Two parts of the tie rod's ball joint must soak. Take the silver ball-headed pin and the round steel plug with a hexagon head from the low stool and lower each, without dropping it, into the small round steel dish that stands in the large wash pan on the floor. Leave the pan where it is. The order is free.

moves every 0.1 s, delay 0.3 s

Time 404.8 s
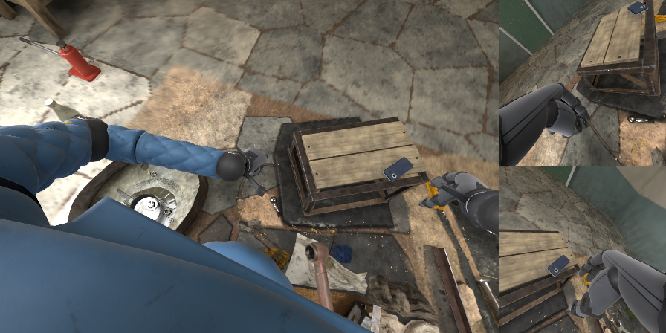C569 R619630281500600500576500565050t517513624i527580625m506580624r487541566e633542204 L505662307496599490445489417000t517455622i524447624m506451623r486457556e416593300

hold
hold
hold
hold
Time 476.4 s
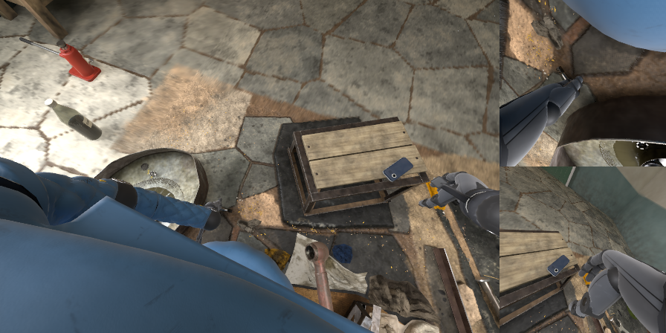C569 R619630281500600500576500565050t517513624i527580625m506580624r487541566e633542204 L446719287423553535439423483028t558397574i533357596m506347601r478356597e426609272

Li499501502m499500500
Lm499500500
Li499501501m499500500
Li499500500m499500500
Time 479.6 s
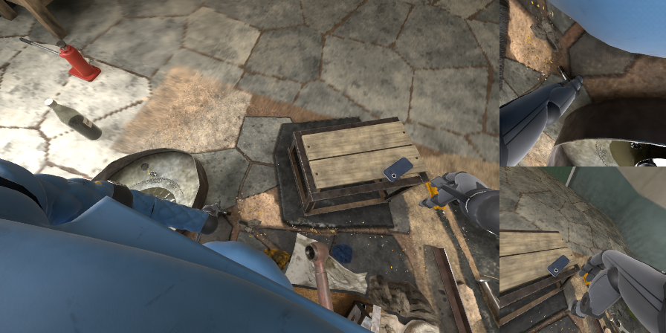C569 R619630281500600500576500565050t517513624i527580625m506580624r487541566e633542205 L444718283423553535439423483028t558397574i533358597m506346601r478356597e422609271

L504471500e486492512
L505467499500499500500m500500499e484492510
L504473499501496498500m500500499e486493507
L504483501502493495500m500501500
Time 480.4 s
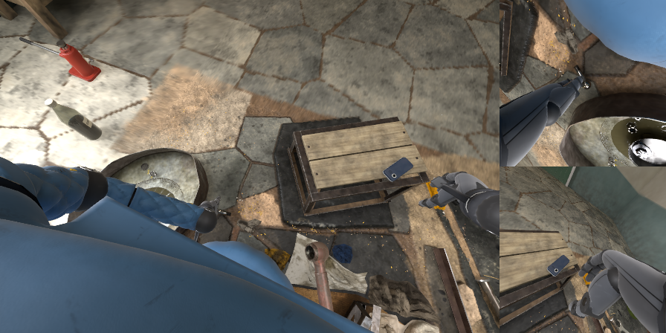C569 R619630281500600500576500565050t517513624i527580625m506580624r487541566e633542204 L448700283424558528436428475026t558397574i533357596m506352608r478356597e411604277

L505505503502485490500m500501500
L505505502502485490500m500497496
L504504502503486489500
L503504502503486489500
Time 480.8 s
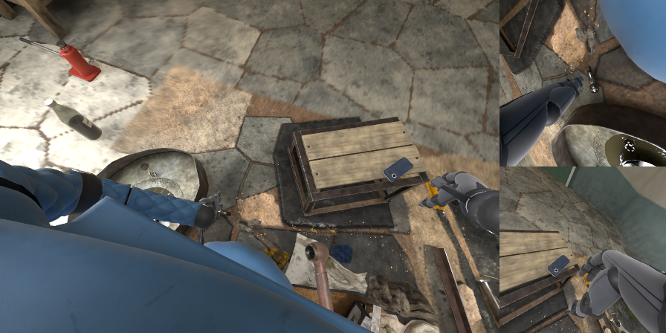C569 R619630281500600500576500565050t517513624i527580625m506580624r487541566e633542204 L450703284429569513433439458026t558397574i533357596m506351606r478356597e409604274

L504505502502486490500
L504505503502486490500
L503504502502486489500
L503504502502486489500
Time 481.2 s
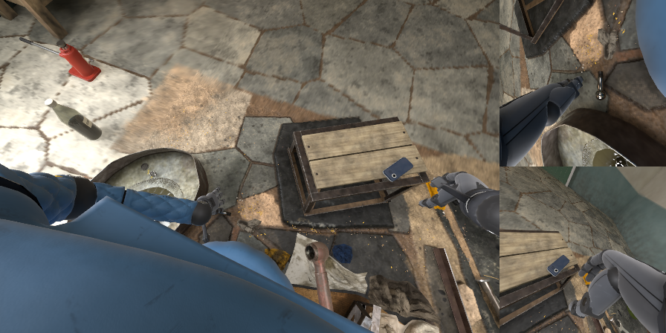C569 R620630281500600500576500565050t517513624i527580625m506580624r487541566e633542204 L452706285439579501436451441027t558397574i533357596m506351606r478356597e406604271

L503504502503486490500m500501500e498500495
L503504502503485490500m500497496
L503504501502485490500m500496495
L503505501502486490500
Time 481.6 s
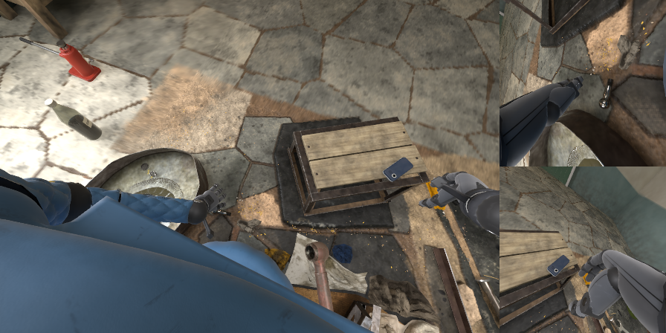C569 R620630281500600500576500565050t517513624i527580625m506580624r487541566e633542204 L454709285453588492443463426026t558397574i533357596m506351606r478356597e405604268

L503505501503486489500
L503505502503486489500
L502505501502486490500
L503505501502486490500m500501500
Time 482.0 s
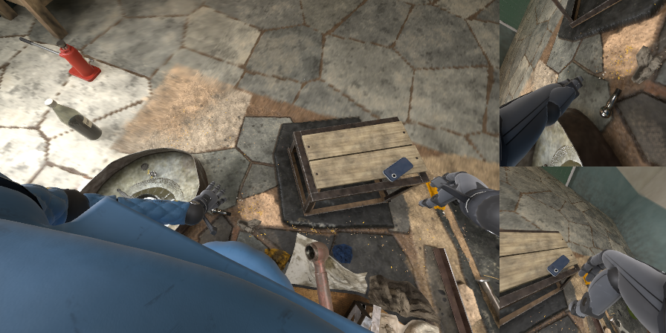C569 R620630281500600500576500565050t517513624i527580625m506580624r487541566e633542204 L456711286470594486457474414027t558397574i533357596m506350606r478356597e404604264

L503505501502486490500m500497496
L502504501502487491500
L502502501502491493500
L502501500502494496500
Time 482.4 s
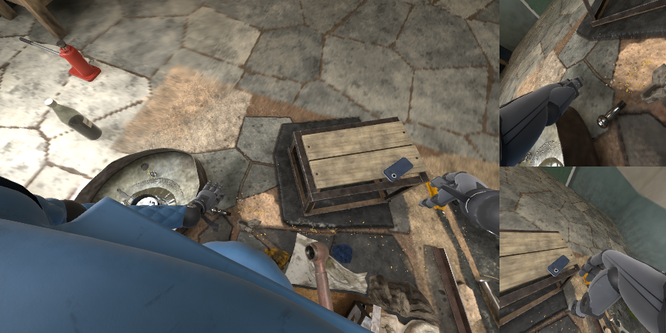C569 R620630281500600500576500565050t517513624i527580625m506580624r487541566e633542204 L458714286488598484473482405026t558397574i533357596m506352608r478356597e405605258

L501500500501497498500
hold
hold
hold
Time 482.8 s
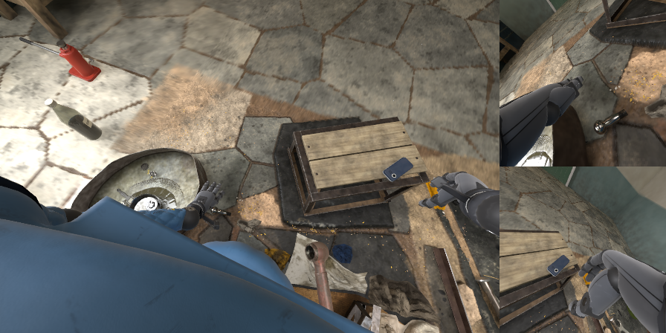C569 R620630281500600500576500565050t517513624i527580625m506580624r487541566e633542204 L459715287497599486482485403027t558397574i533357596m506351606r478356597e406606255

hold
L500500500
L500500501
L501500501
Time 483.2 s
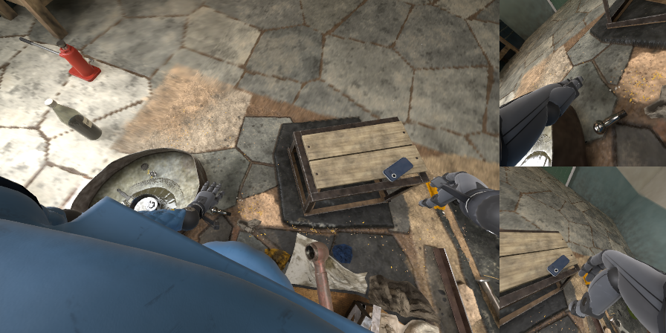C569 R619630281500600500576500565050t517513624i527580625m506580624r487541566e633542204 L459715287497599486482485403027t558397574i533357596m506350606r478356597e406606255

Le502501504
hold
hold
Lm500496494
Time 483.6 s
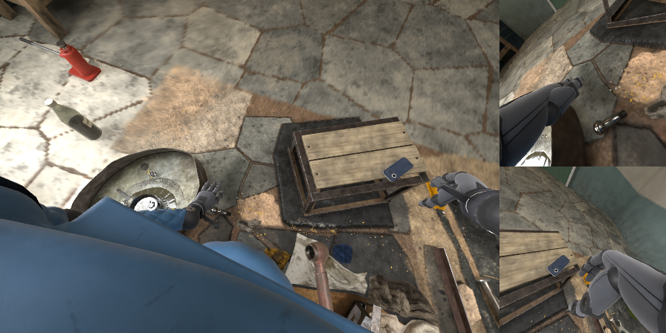C569 R619630281500600500576500565050t517513624i527580625m506580624r487541566e633542204 L459716287497599486482485403027t558397574i533357596m506350606r478356597e406606255

Lt510507504i499505505m500496496r500502501
Lt522531520i499511512m500507506r502520515
Lt515561538i497526522m500523516r507570519
Lt482585545i497528520m500537518r508597486
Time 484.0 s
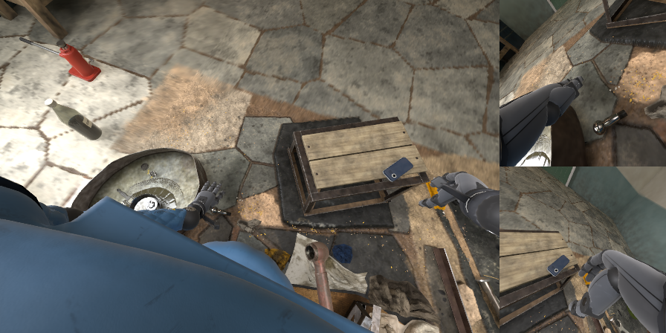C569 R619630281500600500576500565050t517513624i527580625m506580624r487541566e633542204 L459716287497599486482485403028t560398574i533358597m506349604r478356598e406606256

Lt444587531i498520512m500534512r506578457
Li499510505m500522505r502536451
Lt466527501i499507503
Lt488513497i499507503
